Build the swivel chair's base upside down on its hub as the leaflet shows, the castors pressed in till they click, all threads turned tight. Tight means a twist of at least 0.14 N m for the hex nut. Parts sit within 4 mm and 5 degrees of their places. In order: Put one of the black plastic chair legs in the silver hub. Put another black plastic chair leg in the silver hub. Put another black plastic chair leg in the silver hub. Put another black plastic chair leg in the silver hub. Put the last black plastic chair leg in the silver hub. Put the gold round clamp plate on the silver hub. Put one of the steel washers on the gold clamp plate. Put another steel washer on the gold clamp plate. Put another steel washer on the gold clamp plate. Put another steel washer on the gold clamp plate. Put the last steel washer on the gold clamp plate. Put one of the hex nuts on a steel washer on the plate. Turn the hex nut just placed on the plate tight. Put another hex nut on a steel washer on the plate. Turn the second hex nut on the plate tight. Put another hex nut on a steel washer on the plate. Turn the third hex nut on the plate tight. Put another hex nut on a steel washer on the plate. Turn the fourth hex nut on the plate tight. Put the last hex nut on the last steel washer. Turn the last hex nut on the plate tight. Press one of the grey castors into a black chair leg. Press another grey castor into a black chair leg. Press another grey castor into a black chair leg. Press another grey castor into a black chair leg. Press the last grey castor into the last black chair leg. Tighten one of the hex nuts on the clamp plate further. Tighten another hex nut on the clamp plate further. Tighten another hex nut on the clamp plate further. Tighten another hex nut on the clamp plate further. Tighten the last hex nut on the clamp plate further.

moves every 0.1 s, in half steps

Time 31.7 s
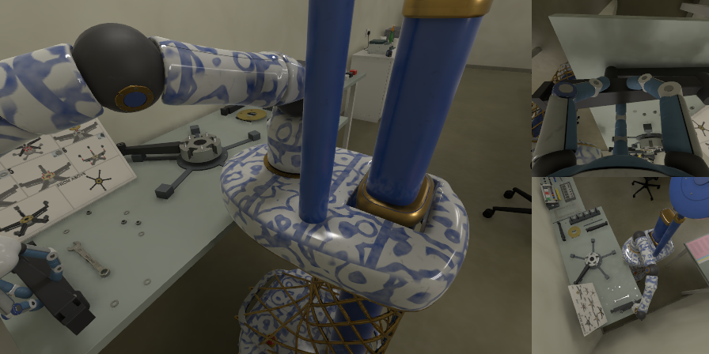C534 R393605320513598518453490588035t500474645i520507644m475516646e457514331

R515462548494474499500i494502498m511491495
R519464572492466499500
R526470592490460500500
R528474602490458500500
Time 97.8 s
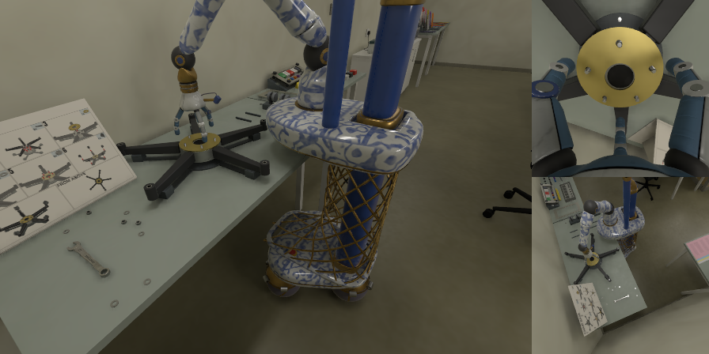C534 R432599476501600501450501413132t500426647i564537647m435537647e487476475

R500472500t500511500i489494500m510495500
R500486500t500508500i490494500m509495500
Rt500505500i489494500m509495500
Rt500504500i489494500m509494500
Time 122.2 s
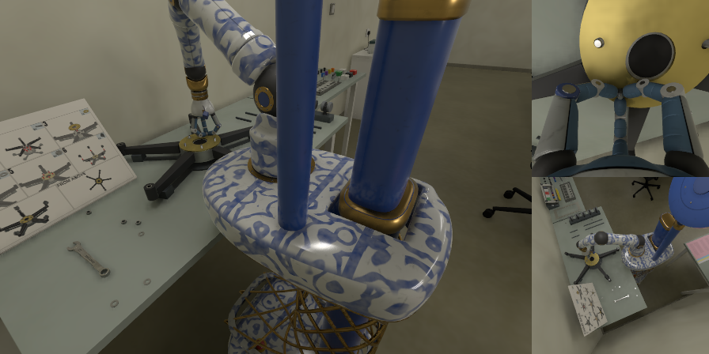C534 R436611491500600500402500517010t500487632i511506632m489506632e455493433

Rt500498500i502501500m498501500
Rt500497500i503502500m496502500
Rt500494500i505503500m495503500
hold
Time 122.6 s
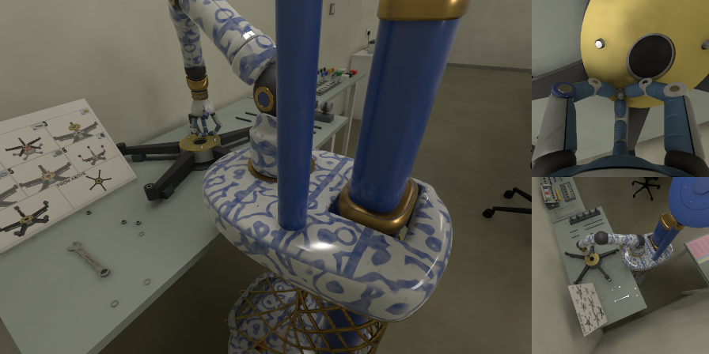C534 R436611490500600500402500517019t500482632i515509632m485509632e455492433

Rm497502500
hold
hold
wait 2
R500482500
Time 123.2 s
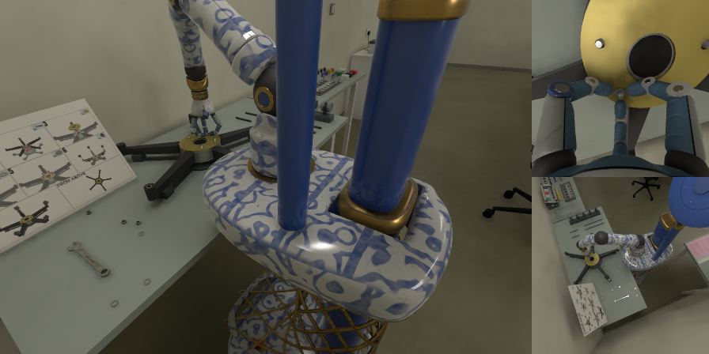C534 R436610490500600500402500517024t500480632i517510632m483510632e455492433

R498462494
R492454469500504500500
R488458438500510500500
R482472412500512500500
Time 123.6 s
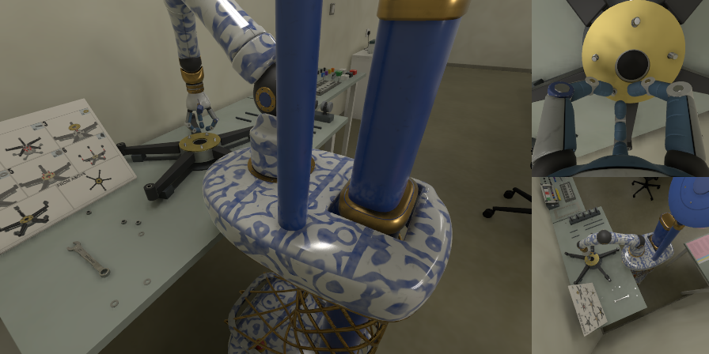C534 R435603484499600500402499521024t500480632i517510632m483510632e456485426

R480486396499514498500
R479498390499514498500e486468429
R476502390499514498500
R476506390498514501500
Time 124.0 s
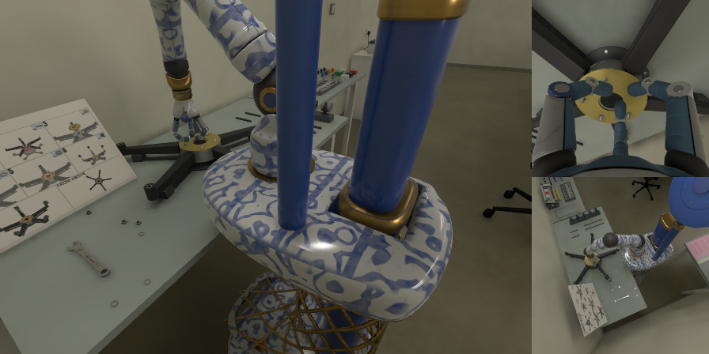C534 R430601459500600501405500532024t500480632i517510632m483510632e454478411

R477508391498512501500
R478508393497512500500
R477508391499514498500
R479508390500514500500
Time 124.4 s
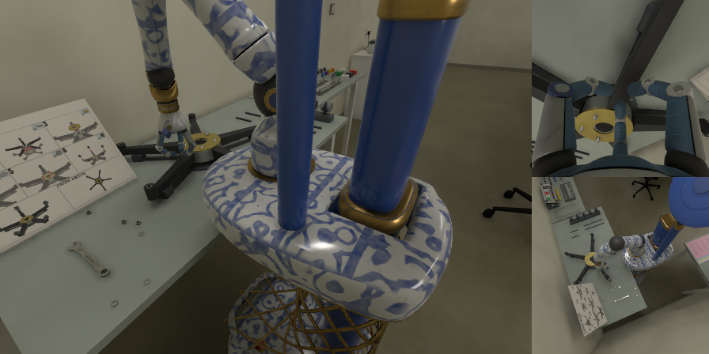C534 R425603436500600501409500541024t500480632i517510632m483510632e453474399

R479508390498514501500
R477508391497514500500e494496433
R477508391499512498500e494500429
R477508391500512500500e498502431
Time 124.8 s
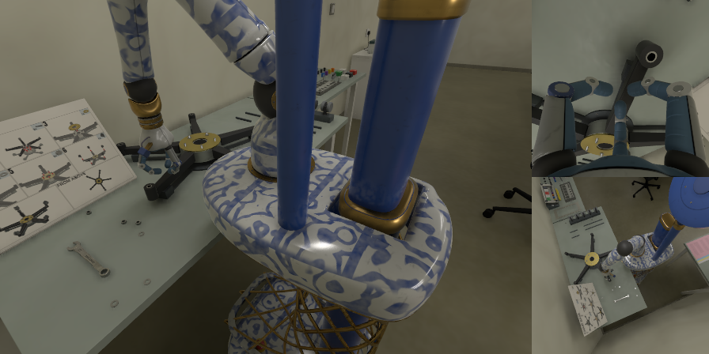C534 R421605415500600501412500548024t500480632i517510632m483510632e452473384

R477508391498514501500e501504433
R477510391498514501500
R475514392498514501500
R477520394498512501500
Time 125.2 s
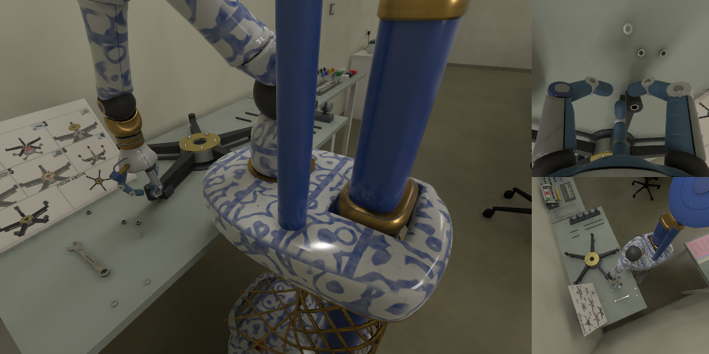C534 R416607392500600501418500557024t500480632i517510632m483510632e452474369

R478528400498512501500
R483540421500512500500
R487548448500510500500
R494546475
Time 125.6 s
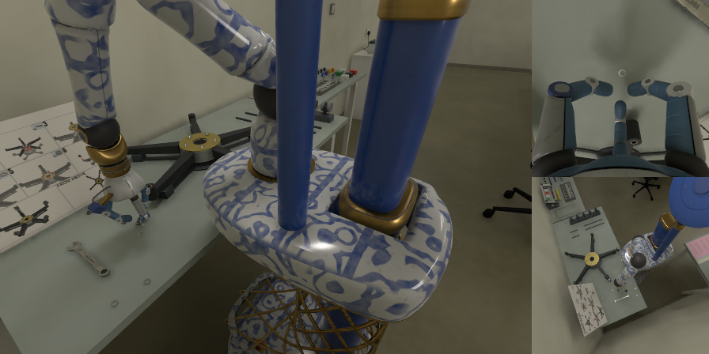C534 R412615375501600501423500564024t500480632i517510632m483510632e449481359

R500536493
R501520502
hold
R500500500
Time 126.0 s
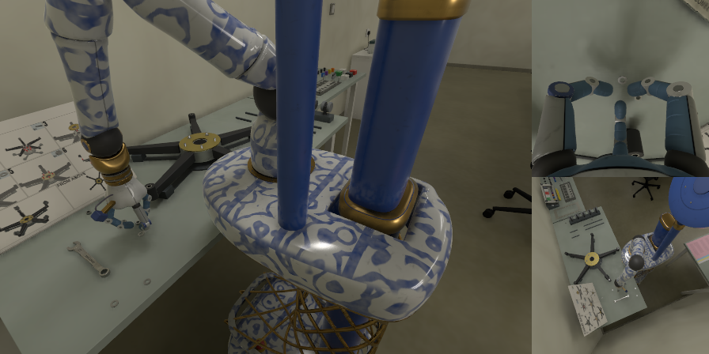C534 R412620374500600500423500564024t500480632i517510632m483510632e446484359

hold
R500502500
R496512498
R493526497
R493532497
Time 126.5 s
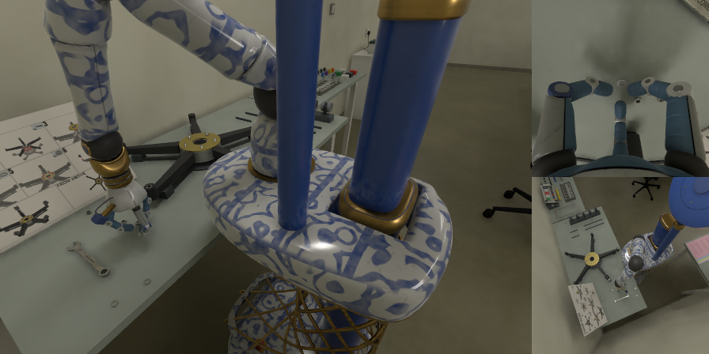C534 R412622374500600500423500564024t500480632i517510632m483510632e444486360

R499530498
R500526500
R500522500
R500512500
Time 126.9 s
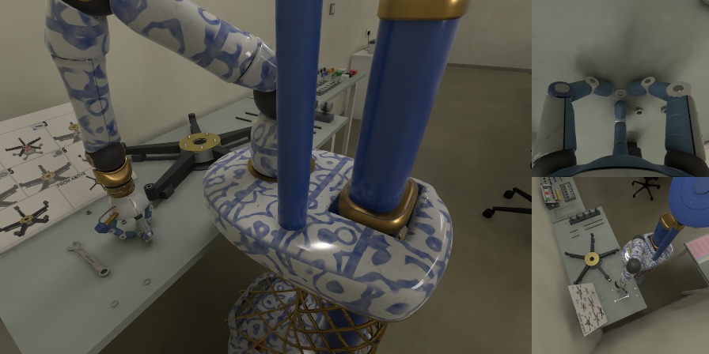C534 R411629374500600500423500564023t500480632i517509632m483510632e440490361

Rt500503501i498499501m502499501
Rt500504501i497498501m503498501
R500502500t500504501i497498501m503498501
Rt500503501i497498501m503498501
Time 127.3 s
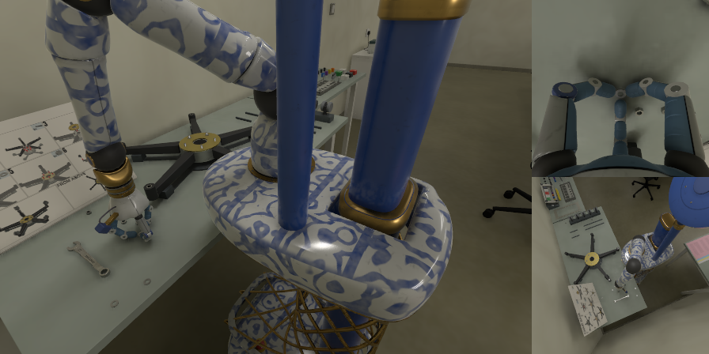C534 R411628374500600500423500564017t500484632i514508632m485508632e440490361

R500502500t500503501i496498501m504498501
Rt500503501
Rt500504500i496498500m504498500
R502500499t500501500i498499500m502499500
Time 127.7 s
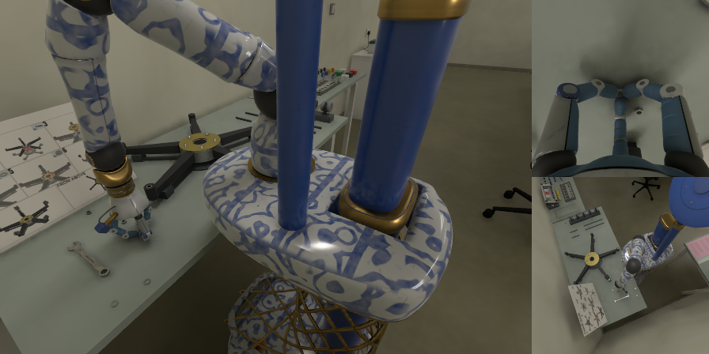C534 R411628374500600500423500564010t500487633i511506633m489507633e440490361

Rt500501499i497498498m503498498
Rt500502497i495497496m505497496
hold
Rt500503498
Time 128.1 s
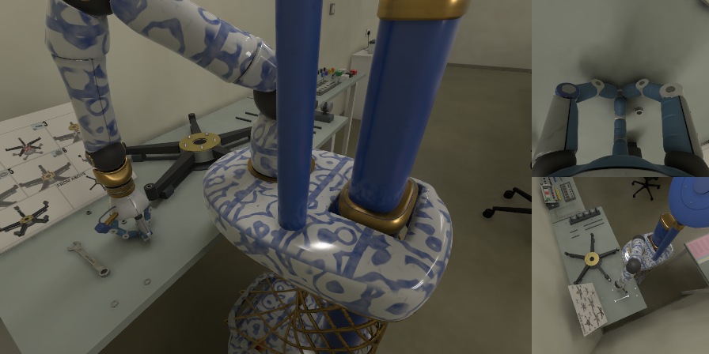C534 R411628374500600500423500564010t500487632i511506632m489506633e440490361

hold
hold
R500480500
R501458504
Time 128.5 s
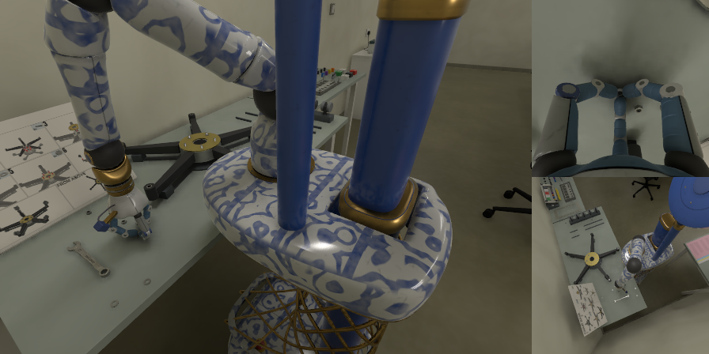C534 R411626374500600500423500564010t500487632i511506632m489506633e441489360

R502434516
R506422533
R507422559
R510434584
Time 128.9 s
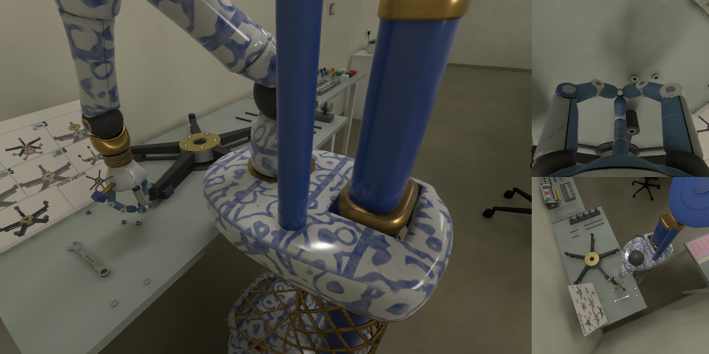C534 R412610383500600500423500564010t500487632i511506632m489506633e450479363

R510450601
R510464608
R511474612
R512480614
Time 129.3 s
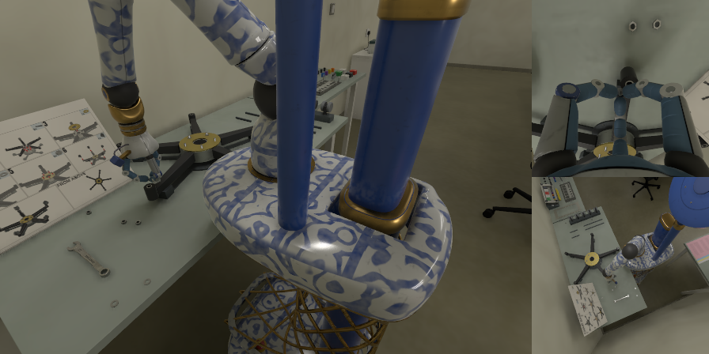C534 R414603406500600500423500564010t500487632i511506632m489506633e452473375

R512484614e492502555
R512486614500500500500e489506554
R512488614e490510556
R512488614
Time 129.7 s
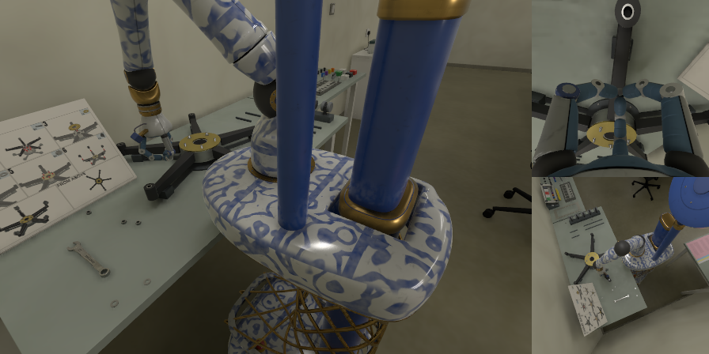C534 R417600430500600499423500564010t500487632i511506632m489506633e451474388

R512490614
R512490614
R510496615
R511502612
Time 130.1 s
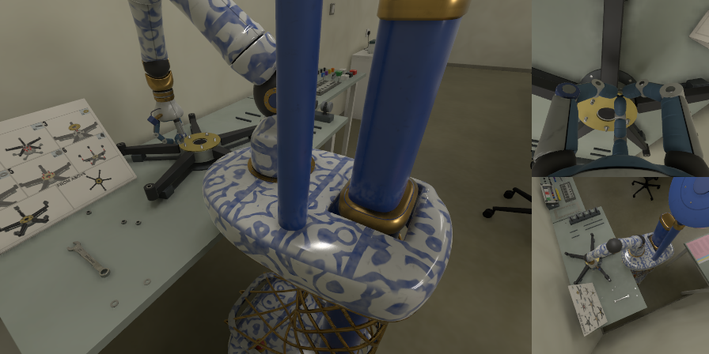C534 R419599454500600499423500564010t500487632i511506632m489506633e449478401

R509514596
R509526575
R504532544
R502532516
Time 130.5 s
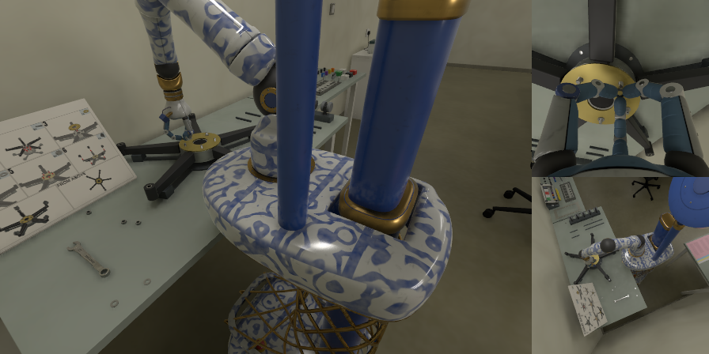C534 R421604468500600499423501564010t500487632i511506632m489506633e447485413

R501520502
hold
hold
R499498498
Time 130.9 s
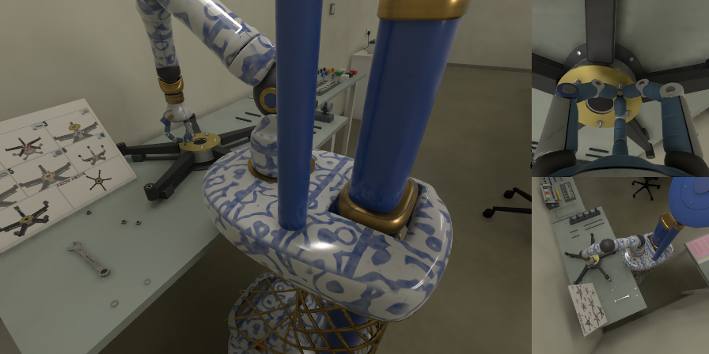C534 R421606468500600500423500564010t500487632i511506632m489506633e446487414

hold
hold
R500502500
R498506501
R497508502
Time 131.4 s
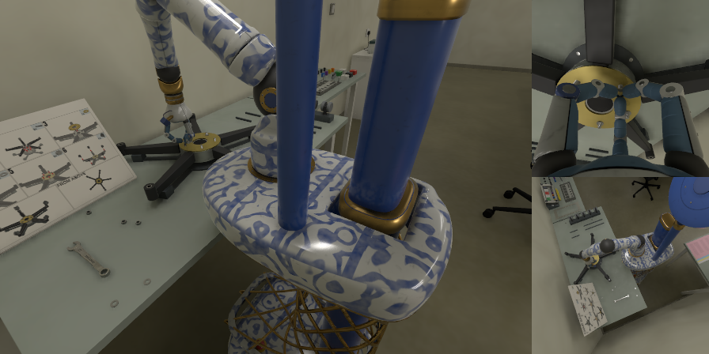C534 R421606467500600500423500564010t500487632i511506632m489506633e446487414

R498506501
R500506500
R500508500
R500510500
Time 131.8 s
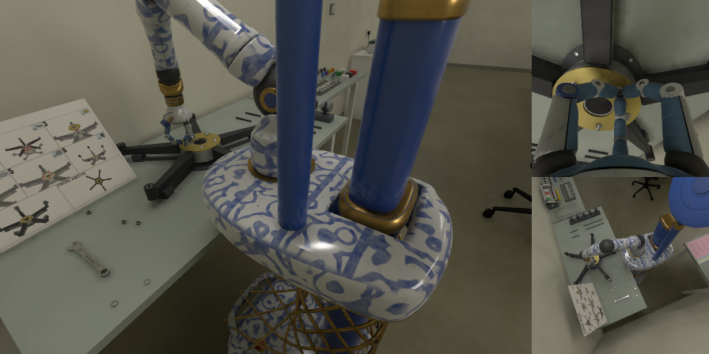C534 R420608468500600500423500564010t500487632i511506632m489506633e445488415

R500510500
R500510500
R500510500
R500508500
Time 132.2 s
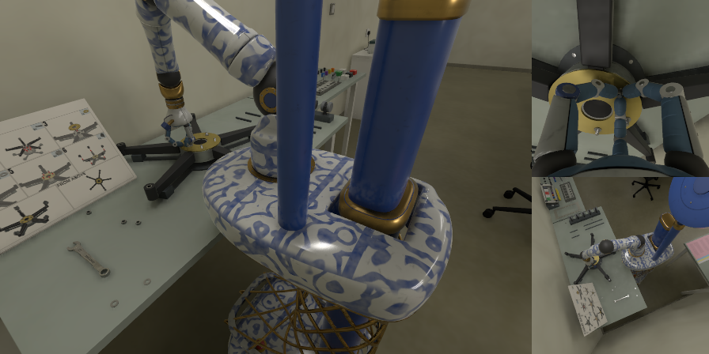C534 R420610468500600500423500564010t500487632i511506632m489506632e445489415

hold
hold
hold
Rt500501499i498499498m502499498
Rt500499500i499500500m501500500
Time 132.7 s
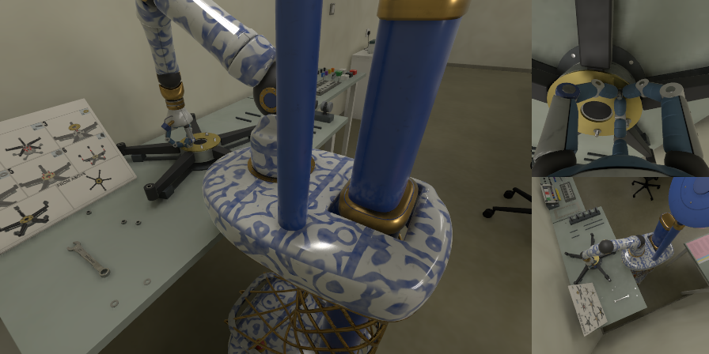C534 R420611468500600500423500564010t500487632i511506632m489506632e445490416

R500498500i501501500m499501500
Rt500498500i502501500m498501500
Rt500497500i504502500m497502500
Rt500494500i506503500m495503500
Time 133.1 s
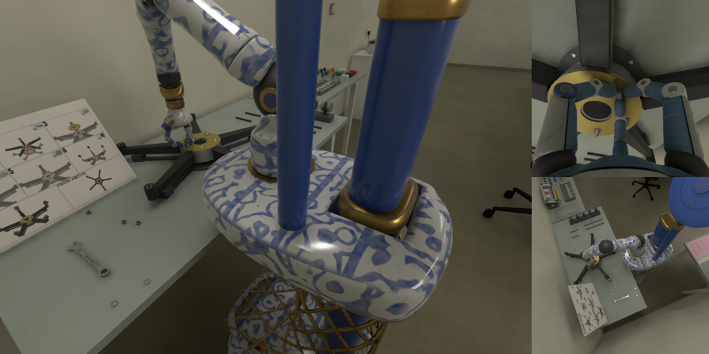C534 R420611468500600500423500564015t500484632i513507632m487508632e445489416

hold
Ri503502500
hold
hold
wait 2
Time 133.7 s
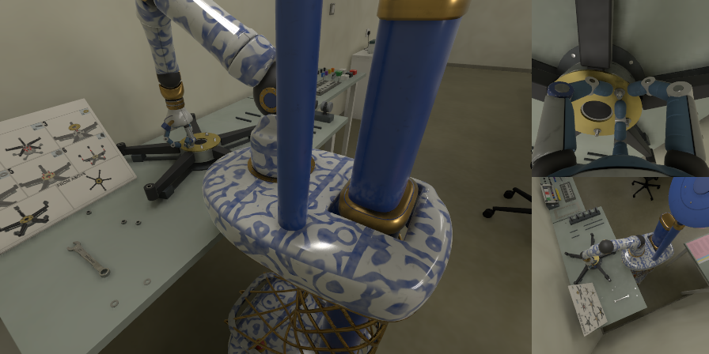C534 R420611468500600500423500564024t500480632i517510632m483510632e445489416

R500482500
R500462493e504480478
R500454466e510466459
R498458435
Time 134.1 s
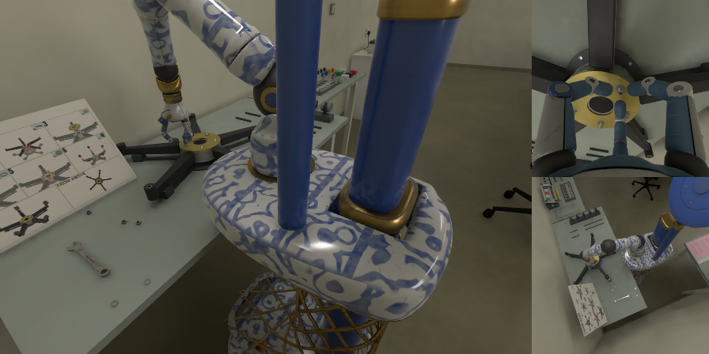C534 R420603463499600500423500564024t500480632i517510632m483510632e446485411

R498470411
R498484396
R498496389
R498502386
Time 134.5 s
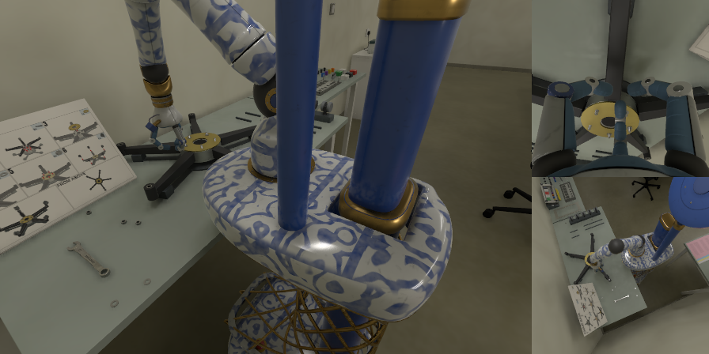C534 R420600441499600500423499564024t500480632i517510632m483510632e450477398

R498506386
R497506389
R497506389
R497506389e511490436
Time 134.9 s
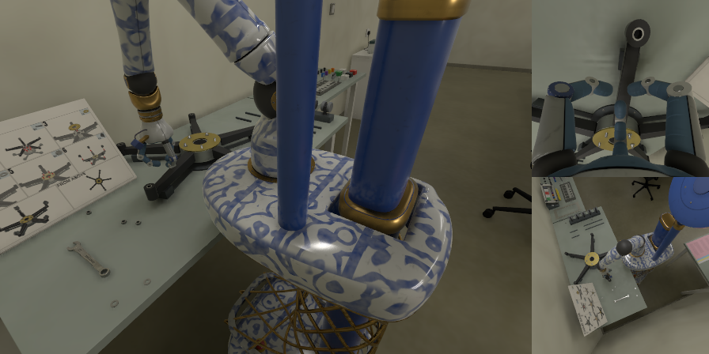C534 R419602417500600500423499564024t500480632i517510632m483510632e453473385

R497508389
R497508389
R497506389
R497506389
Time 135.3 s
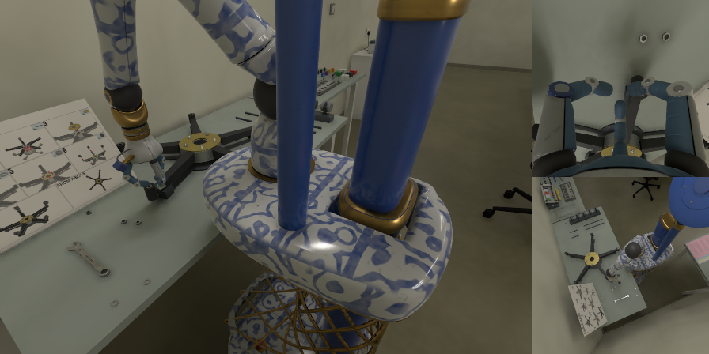C534 R419603394500600501423500564024t500480632i517510632m483510632e456472372

R496506387
R497506389
R496506390
R496506390
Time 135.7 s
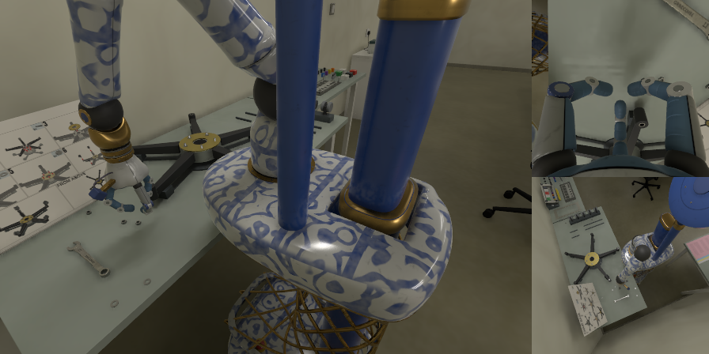C534 R418605370500600501423500564024t500480632i517510632m483510632e459472359

R496506387
R497508389e521518433
R497510389
R497512389
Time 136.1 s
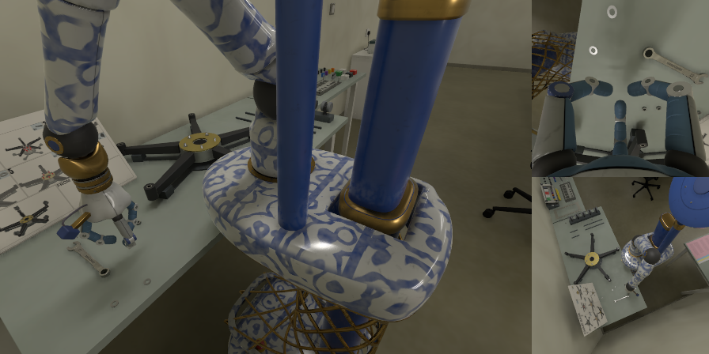C534 R417607347500600501423500564024t500480632i517510632m483510632e464476345

R496518390
R498526396
R498540418
R498550445
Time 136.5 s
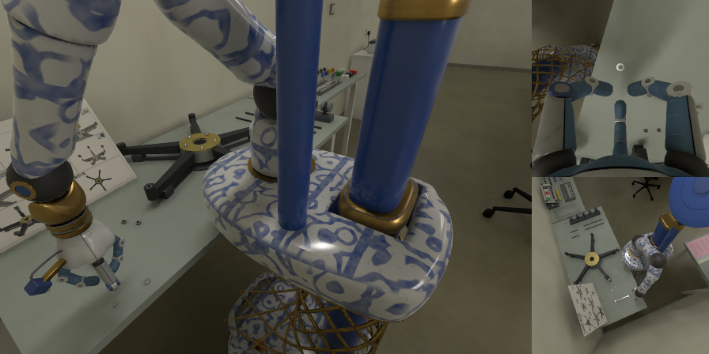C534 R417614327501600501423500564024t500480632i517510632m483510632e466484333

R497546475
R500536493
R501520502
hold
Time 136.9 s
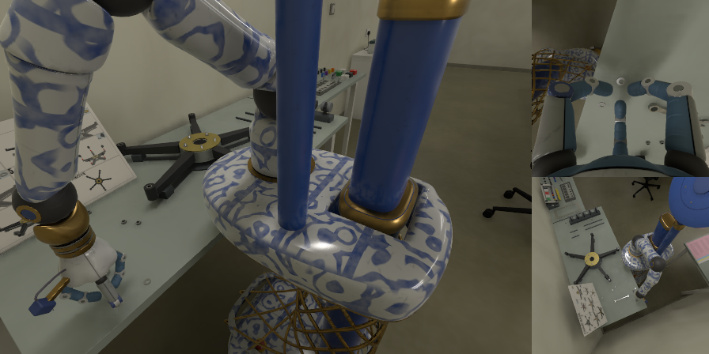C534 R417620325500600500423500564024t500480632i517510632m483510632e462489330

hold
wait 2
R498502501
R498512501
R497526500
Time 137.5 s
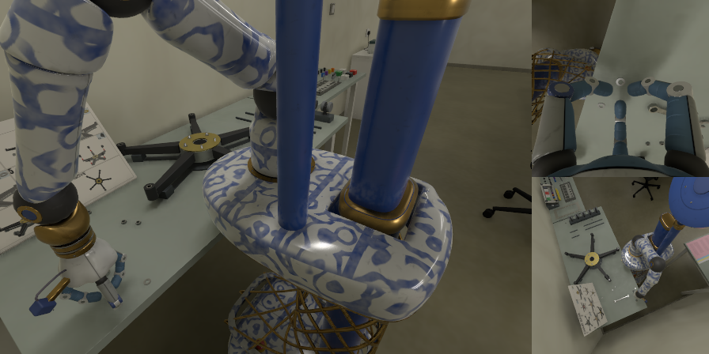C534 R417621325500600500423500564024t500480632i517510632m483510632e462490330

R497532500
R500530500
R501526502
R500520500
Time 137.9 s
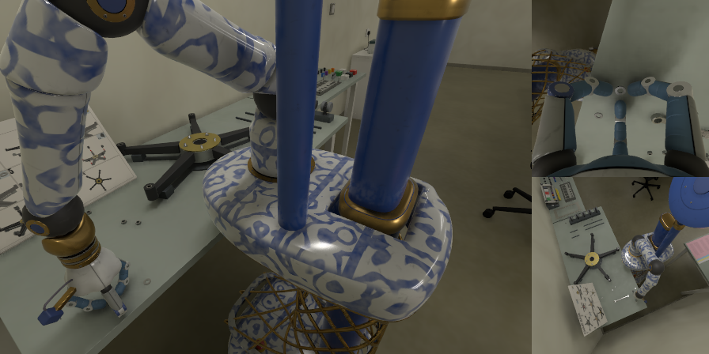C534 R417628325500600500423500564024t500480632i517510632m483510632e458494329

R500512500
R500506500t500503501i498499501m502499501
R500504500t500505501i496498501m504498501
R500502500
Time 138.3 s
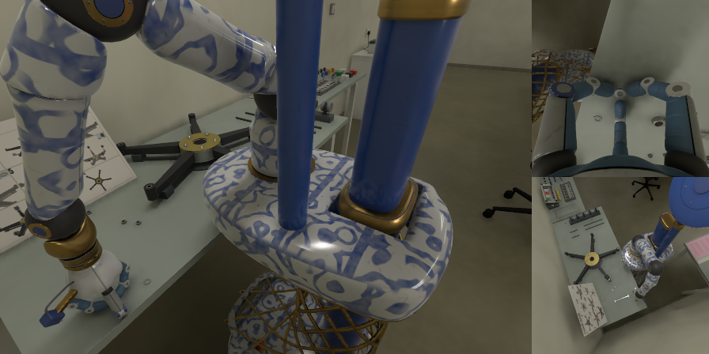C534 R417629325500600500423500564021t500482632i516509632m484509632e458495329

Rt500504501i496498501m504498501
R501502502t500503500i496498500m504498500
Rt500503500i496498500m504498500
Rt500504500i496498500m504498500
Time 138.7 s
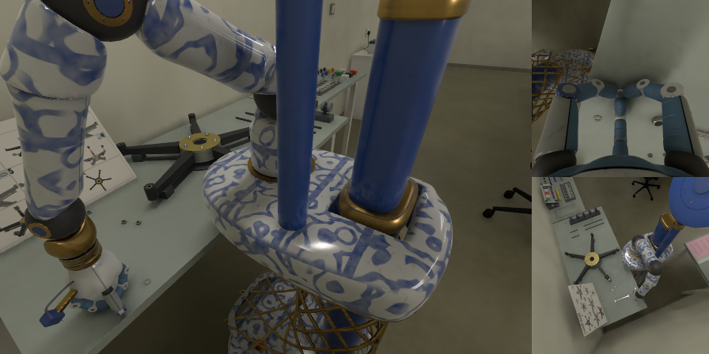C534 R417628325500600500423500564010t500487632i511507632m489507632e458495330

R500500500t500500499i499499499m501499499
Rt500502498i496498497m504498497
Rm504497496
hold
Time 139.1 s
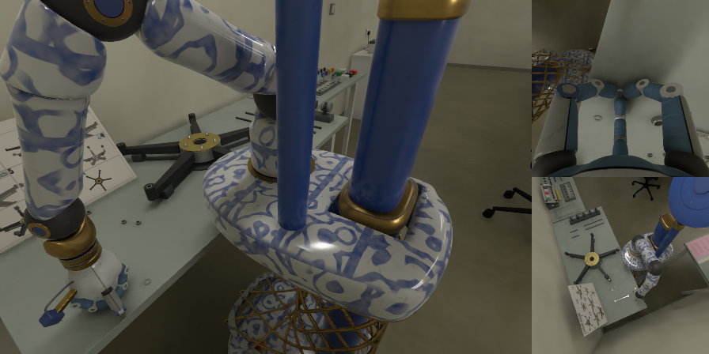C534 R417628325500600500423500564010t500487632i511506632m489506632e458495329

hold
R501482502
R503462508
R508450531
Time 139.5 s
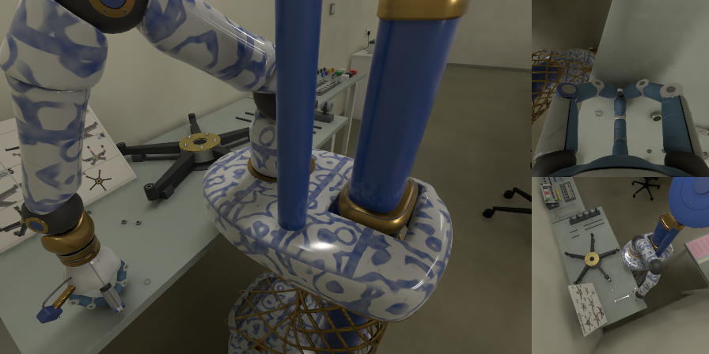C534 R417626325500600500423500564010t500487632i511506632m489506632e460492330

R513450560
R517458586
R519466599
R521474605
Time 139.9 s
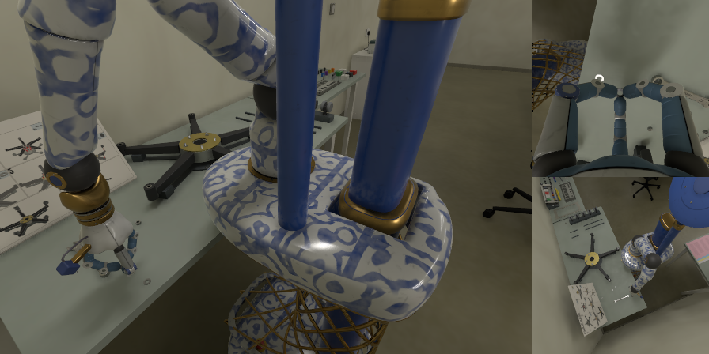C534 R420616342500600500423500564010t500487632i511506632m489506632e460481342

R522480607
R523484609
R521484610
R523484609
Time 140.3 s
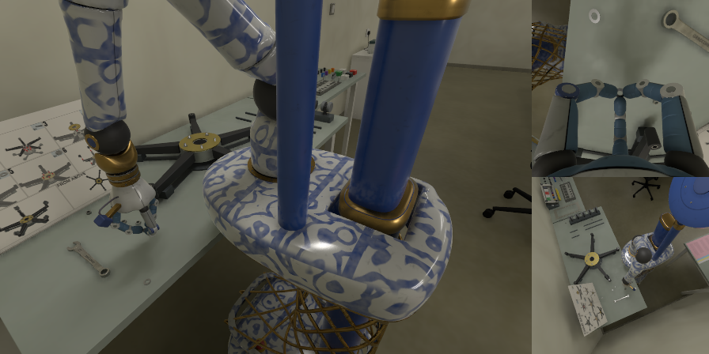C534 R424612364500600499423500564010t500487632i511506632m489506632e457474358

R522486607
R522486607e499484562
R520486608
R522484607
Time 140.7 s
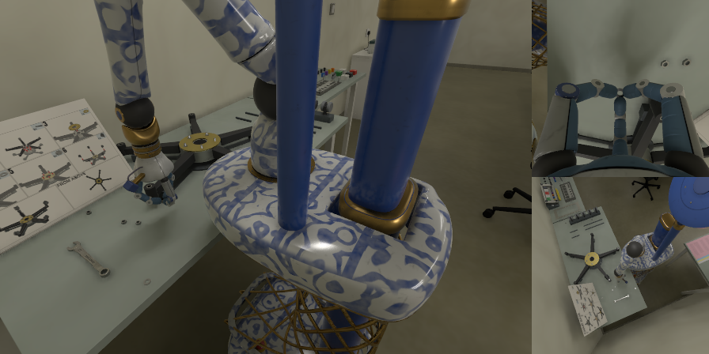C534 R429608387500600499423500564010t500487632i511506632m489506632e457470373

R523484609
R522486607
R522486607
R520486608
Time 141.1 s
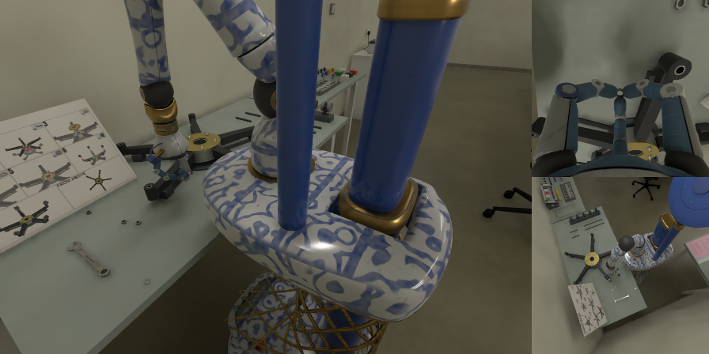C534 R433605410500600499423500564010t500487632i511506632m489506632e459468387

R520484608
R522484607
R522484607
R520486608
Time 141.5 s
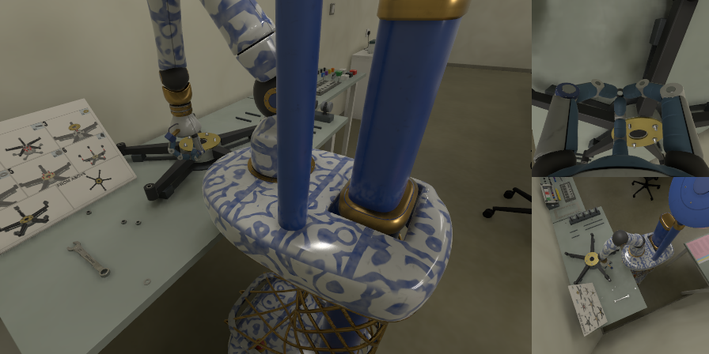C534 R438602433500600499423500564010t500487632i511506632m489506632e461468399

R520486608502500499500e497512544
R520486608i496497497m505499497
R521488605
R520494608
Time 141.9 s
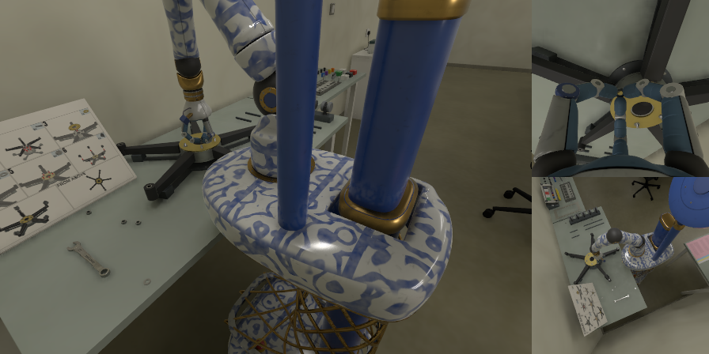C534 R442599456500600499423500564010t500487632i511506632m489506632e461472409

R521500605
R519512592
R515524573
R507530541
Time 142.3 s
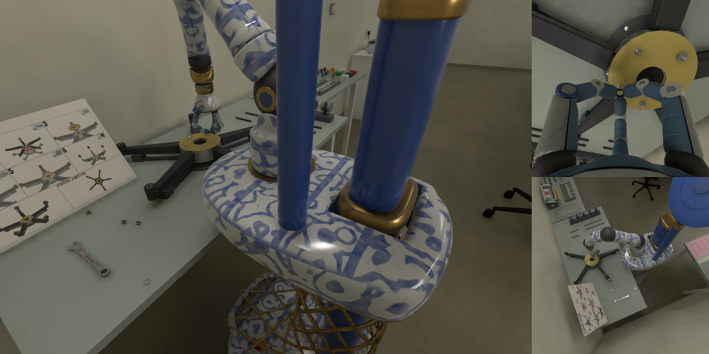C534 R446601475500600499423501564010t500487632i512506632m489506632e460478422

R502530513
R500518500
R500506500
hold
